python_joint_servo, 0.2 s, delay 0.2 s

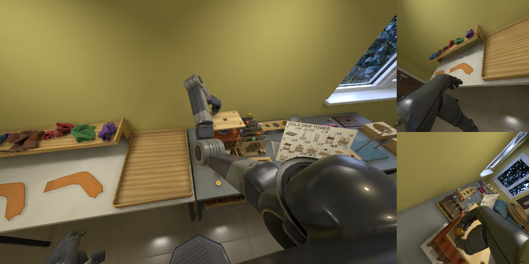R joints -3 64 18 50 -54 -99 67, 626 -369 389, 0 0 -100, 2 -100 0, 22, tips 16 28 124, 24 65 126, 6 64 125, -10 43 56, -22 42 51. L joints 69 -40 -16 133 22 -62 -48, 298 296 254, 12 3 -99, -95 -28 -13, 96, tips 15 12 123, 21 -106 124, 4 -106 125, -13 -107 122, -28 -104 102. Torso joints 759. Base. Head -26 46. Camera 106 -36 862, 63 -30 -72, -44 -90 0
right.servo_j([-0.045, 1.115, 0.318, 0.868, -0.940, -1.732, 1.161])
right.gripper.move(0.022)
right.move_thumb(0.016, 0.028, 0.124)
right.move_index(0.024, 0.065, 0.126)
right.move_middle(0.006, 0.064, 0.125)
right.move_ring(-0.010, 0.043, 0.056)
right.move_little(-0.022, 0.042, 0.051)
left.servo_j([1.211, -0.697, -0.276, 2.329, 0.378, -1.085, -0.841])
left.gripper.move(0.096)
left.move_thumb(0.015, 0.012, 0.123)
left.move_index(0.021, -0.106, 0.124)
left.move_middle(0.004, -0.106, 0.125)
left.move_ring(-0.013, -0.107, 0.122)
left.move_little(-0.028, -0.104, 0.102)
torso.move(0.759)
base.move(0.000, 0.000, 0.000)
head.move(-0.450, 0.798)

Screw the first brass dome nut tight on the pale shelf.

right.servo_j([-0.010, 0.922, 0.374, 1.266, -0.542, -1.510, 0.277])
right.gripper.move(0.031)
right.move_thumb(0.015, 0.024, 0.124)
right.move_index(0.024, 0.071, 0.126)
right.move_middle(0.006, 0.069, 0.125)
right.move_ring(-0.010, 0.041, 0.064)
right.move_little(-0.021, 0.040, 0.058)
left.servo_j([1.212, -0.696, -0.279, 2.325, 0.376, -1.081, -0.841])
